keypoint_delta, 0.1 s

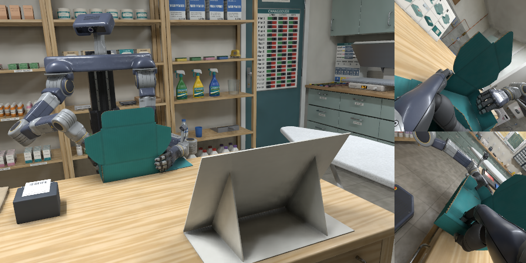R -412 449 1227, -2 100 -2, 91 3 41, 6, tips 16 39 123, 21 59 124, 4 60 123, -12 60 120, -27 65 108. L -214 429 1297, -96 -1 -28, -28 -1 96, 96, tips 15 36 106, 21 -130 107, 4 -130 108, -12 -130 104, -29 -121 88. Base. Camera 1347, -1 25 97, 100 3 0

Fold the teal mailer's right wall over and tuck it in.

R499474498502501500510500503t500499500i500502500m500502500r500503500l500502500 L498517498502485502498491502t500497502i500504503m500499500r500500500l500501501 B500500500
